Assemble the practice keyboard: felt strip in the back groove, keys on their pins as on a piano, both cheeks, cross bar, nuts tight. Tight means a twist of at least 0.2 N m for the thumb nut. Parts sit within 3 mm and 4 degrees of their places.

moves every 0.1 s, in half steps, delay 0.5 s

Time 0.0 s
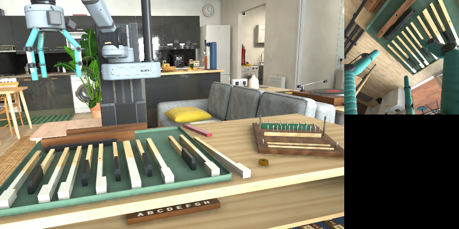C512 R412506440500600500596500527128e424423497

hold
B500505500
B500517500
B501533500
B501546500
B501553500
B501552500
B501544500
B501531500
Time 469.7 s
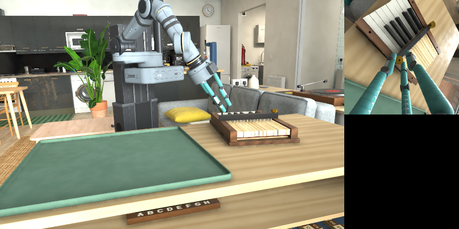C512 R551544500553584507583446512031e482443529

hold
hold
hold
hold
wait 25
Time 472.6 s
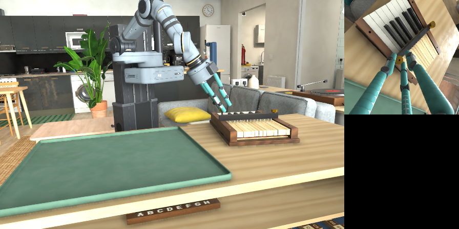C512 R551544500553584507583446512031e482443528

hold
hold
hold
R499498499
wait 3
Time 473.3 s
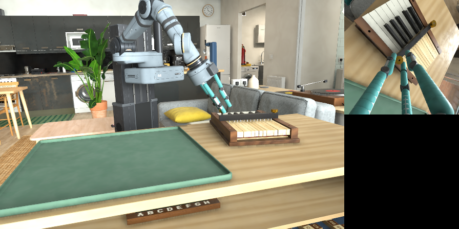C512 R551545500553584507584446512031e482444528

R501498501
hold
R500498503
hold
hold
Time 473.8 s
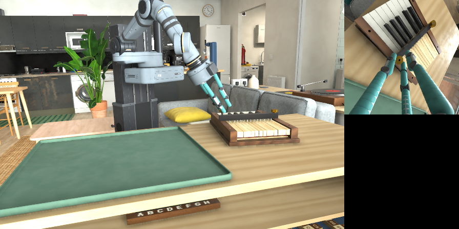C512 R550545500553584507584446512031e482444528

R500500500
hold
hold
hold
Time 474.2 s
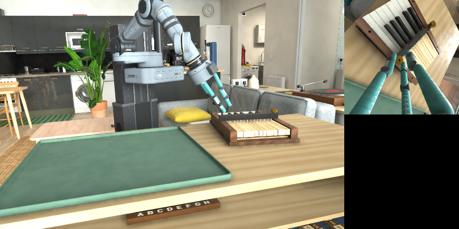C512 R551544500553584507584446512031e482443528

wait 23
R500502500
R499502501
R499502501
R500504500
hold
hold
hold
hold
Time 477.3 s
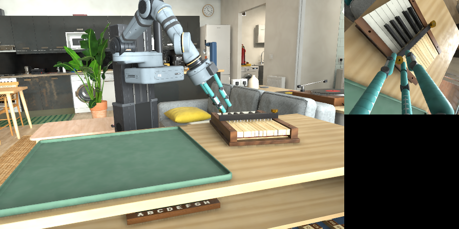C512 R551544500553584507584446512031e482444528

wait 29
R500502500
R500504500
R500504500
R497504500
R497504500
hold
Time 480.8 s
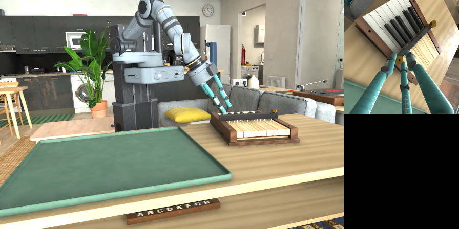C512 R551545500553584507584446512031e482444528

R500502500
hold
hold
hold
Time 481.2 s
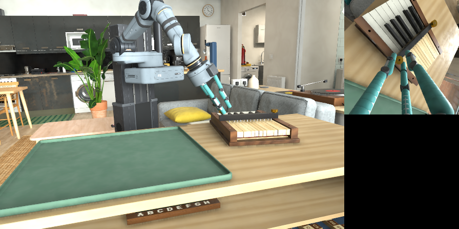C512 R550546500553584507584446512031e482445528

hold
hold
hold
hold
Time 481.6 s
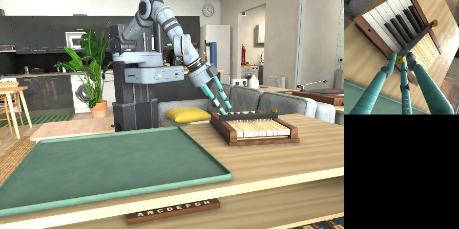C512 R550546500553584507584446513031e482445528

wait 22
R500502503
hold
hold
hold
hold
hold
hold
hold
hold
hold
hold
hold
hold
R500502503500500500514
R500502503500500500510
hold
hold
hold
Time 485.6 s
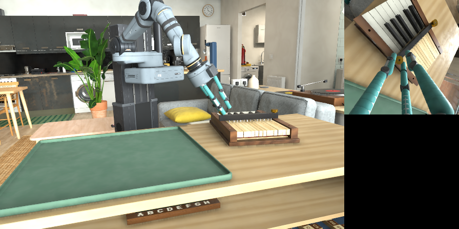C512 R550546500553584507584446512031e482445528

hold
R500500500500500503500
R500502500497496509500
R499502499496492516500
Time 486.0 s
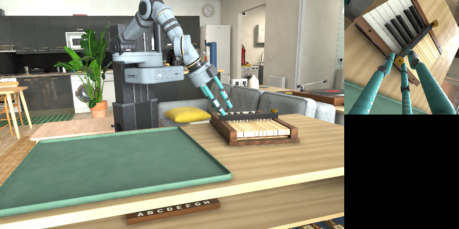C512 R551547500553584507584446512041e482445528

R500502497494490521500
R501502499492490526500
R500502500492490526500
R499502501492488526500
R499502501491488527500
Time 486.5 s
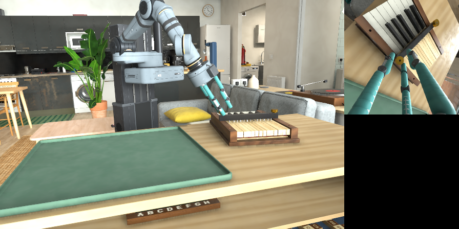C512 R550547500551586507585449514041e483444528

R500502500493488529500
R500502500493490529500
R499502499492490526500
R499500499492490523500
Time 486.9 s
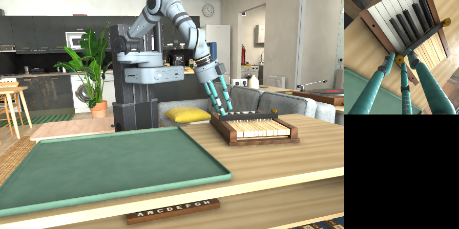C512 R550547500535594506591465522041e492440526

R499500499494492519500
R499500499495494514500
R497500500497484509500
R497500500499462504500
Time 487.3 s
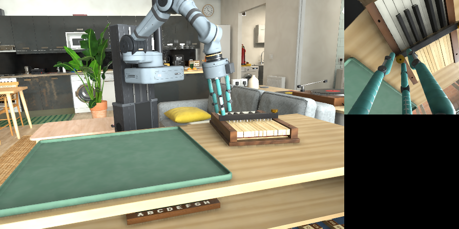C512 R550548500515599504594484532041e502438526

R499500501499438501500e499504504
R500500503500420500500
R500500503500410500500
R501500501500406500500
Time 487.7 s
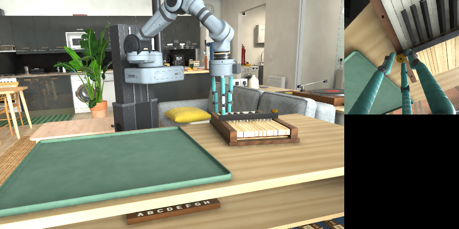C512 R550547500500600500592500539041e510439527

R500502500500406500500
R499500499500404500500
R499498499500406500500
R500498500500406500500
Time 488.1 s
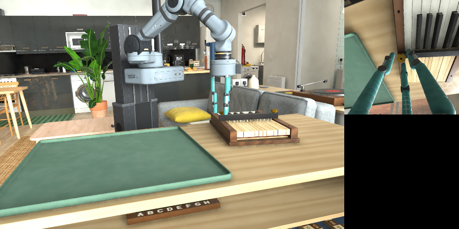C512 R549547500500600499561501579041e510439528

R500500500500404500500
R500500500500404500500e499504499
R500500500500406500500
R500500500500406500500
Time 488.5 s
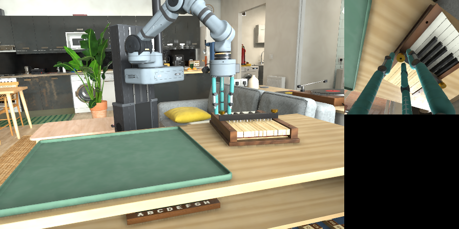C512 R549548500500600499502501600041e511438528

R500502500500406500500
R501502501500406500500
R500500500499416501500
R500500497499436501500
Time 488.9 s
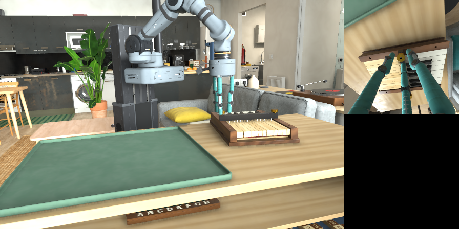C512 R549547500501600500429501570041e510438527

R500502500500460500500
R500502500500482500500
R500500500
hold
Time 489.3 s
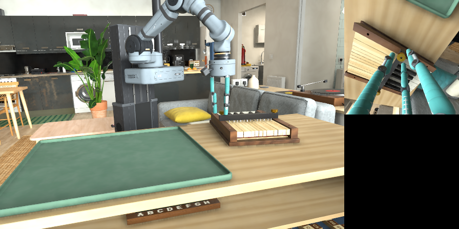C512 R549548500501600500400501507041e511438527

hold
hold
R499498499
R499498499501500501500
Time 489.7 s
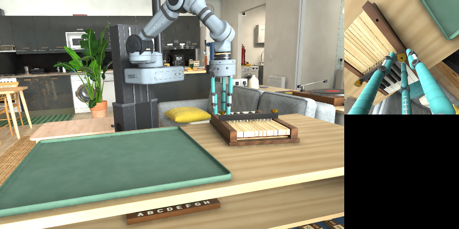C512 R549548500500600500402500481041e511438527

hold
hold
hold
R500500500500500500478
hold
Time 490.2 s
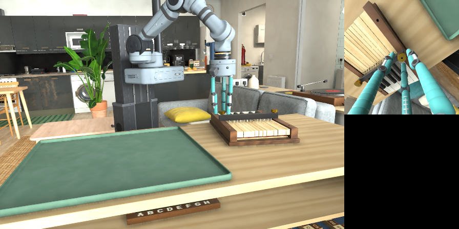C512 R549547500500600500402500481041e511438527

hold
hold
hold
hold
hold
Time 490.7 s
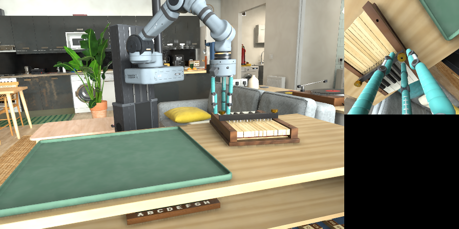C512 R549547500500600501402500481039e511438527

R501500501500500500492
hold
hold
hold
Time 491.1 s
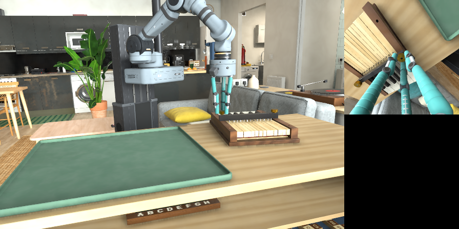C512 R549548499500600501402500481026e511438527

hold
R501502501
R500502500
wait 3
R500502500500526500500
R500502500500554500500e493506502
R499502501500576500500
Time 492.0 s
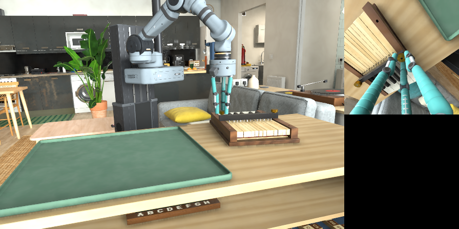C512 R549548499500600501402500481026e511438526

R499502501500590500500
R499502501500598500500
R499502501500598500500
R499502501500600500500
R499502501500600500500
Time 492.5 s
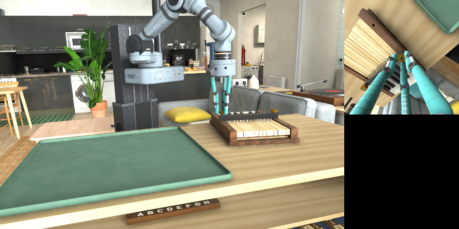C512 R549548499500600501400500508026e511439527

R499502501500598500500e496506502
R499502501501594501500
R499502501500578500500
R499502501500556500500
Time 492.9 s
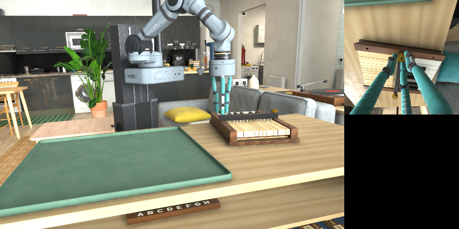C512 R549548500501600500425500566026e510438527

R499502501501530501500
hold
R499502501500502500500
hold
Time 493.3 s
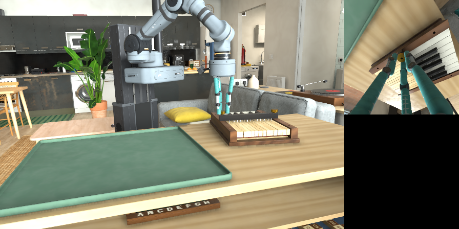C512 R549548500501600500489500599026e510439527

hold
R500502500500522500500
R500502500501548499500
R500502500501570499500
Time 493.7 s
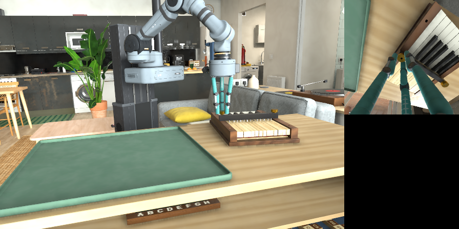C512 R549548500500600500516500599026e510439527

R500502500500584500500
R500502500500590500500e499508501
R500502500500592500500
R500502500501592499500
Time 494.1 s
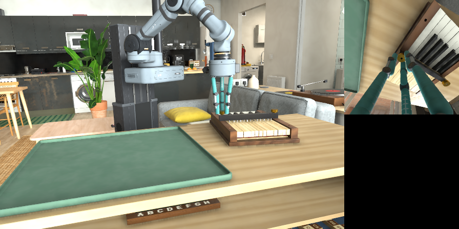C512 R549548500500600499528500596026e510439527

R500502500501592499500
R500500500500592500500
R501500499500592500500
R501500499500590500500
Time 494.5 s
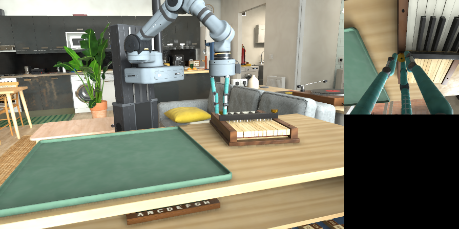C512 R549548500500600499574500567026e510439527

R501500499500592500500e497508500
R501500499500592500500
R501500499500592500500
R503500500500592500500
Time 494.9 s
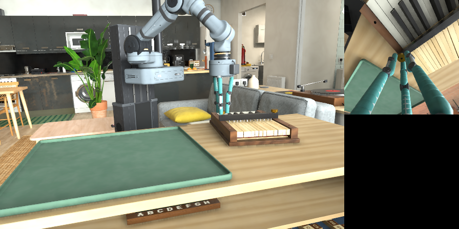C512 R549548499500600499600500495026e510439527

R503502500499592499500
R501502499499592499500
R501502499500590500500
R501502499500592500500e493508502
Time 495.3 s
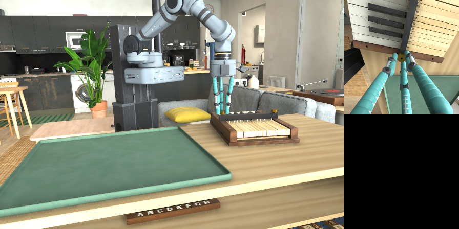C512 R549548499499600500579500439026e510440527

R500500500500588500500
R501500499500572500500
R500500497500552500500
R500500497500528500500
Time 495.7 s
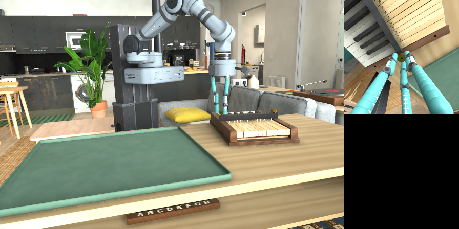C512 R549548499499600500513500401026e510441527

hold
hold
R500498500
R500496500
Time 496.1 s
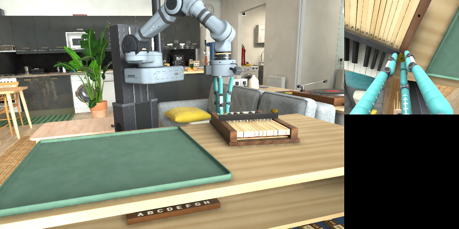C512 R549548499499600500459500409026e509442527

R500494500
hold
hold
hold
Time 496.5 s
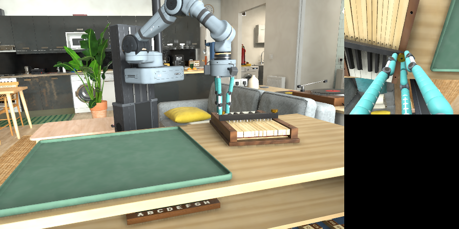C512 R549548499499600501448500415026e509442527

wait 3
R500496500500500500515
R500498500500496500507
R499500501500474500500
R499504501500446500500
R500502500500420500500
